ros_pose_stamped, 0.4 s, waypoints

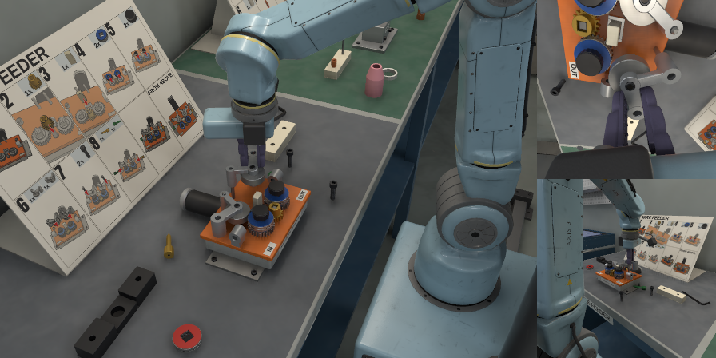R 391 129 107, 0 0 -100, 92 40 0, 14. Camera 63 773 698, 33 -68 -66, -91 -41 -3
pose: {position: {x: 0.3914, y: 0.1286, z: 0.1066}, orientation: {x: -0.549, y: -0.836, z: 0.000, w: 0.002}}
gripper: {position: 0.0145}

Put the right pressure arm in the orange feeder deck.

pose: {position: {x: 0.3914, y: 0.1286, z: 0.0974}, orientation: {x: -0.549, y: -0.836, z: 0.000, w: 0.002}}
gripper: {position: 0.0000}
